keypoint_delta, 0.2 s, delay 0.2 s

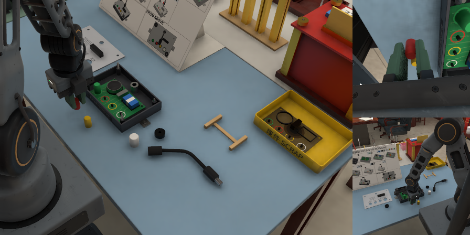R -223 730 693, 0 100 0, 76 0 65, 16. Base. Camera 787, 3 75 66, 100 -4 0

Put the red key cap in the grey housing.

R544473529512500510487500489 B500500500
